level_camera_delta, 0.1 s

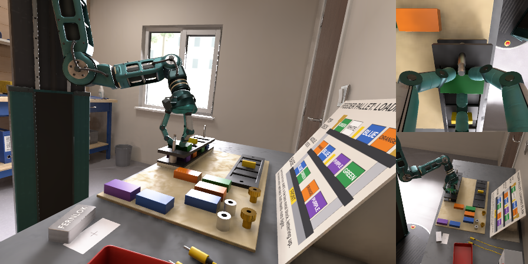R -46 150 633, 1 100 0, -63 1 78, 32, tips 0 -19 150, 17 10 150, -29 17 152. Base. Camera 235, 2 17 98, 99 -10 0

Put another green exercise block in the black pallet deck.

R500498500500500501485t500503499i493496497m518490494 B500500500
